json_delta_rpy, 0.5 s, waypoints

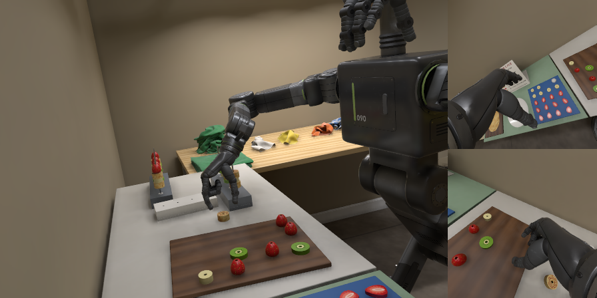R 495 -108 115, 3 37 -93, 100 -8 0, 35, tips 14 12 125, 15 81 126, 7 43 74, -10 41 65, -22 39 60. L 362 328 484, 0 0 -100, -100 1 0, 96, tips 15 12 123, 21 -106 124, 4 -106 125, -13 -107 122, -28 -104 102. Base. Camera 785 761 480, -33 -91 -23, -92 37 -13

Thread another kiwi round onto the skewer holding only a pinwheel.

{"right": {"position": {"x": 16.4, "y": 109.4, "z": -49.9}, "rotation": {"roll": 0.1, "pitch": -0.1, "yaw": 9.2}, "thumb": {"thumb_x": 0.2, "thumb_y": 0.1, "thumb_z": 0.0}, "index": {"index_x": 0.0, "index_y": 0.2, "index_z": 0.0}, "middle": {"middle_x": 0.0, "middle_y": 0.2, "middle_z": -0.5}, "ring": {"ring_x": 0.0, "ring_y": 0.0, "ring_z": -0.4}, "little": {"little_x": 0.2, "little_y": 0.1, "little_z": 0.0}}, "left": {"position": {"x": 0.3, "y": 0.7, "z": -0.3}}, "base": {"forward": -0.2, "left": -0.1, "turn_left": 0.0}}
